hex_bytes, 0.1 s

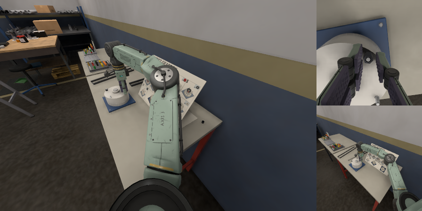R -220 395 583, 0 100 -1, 39 -1 -92, 20. Base. Head -8 42. Camera 490, 0 67 74, 100 0 0

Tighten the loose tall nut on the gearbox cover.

7F780D80B7F57FB53AD43800800800800800
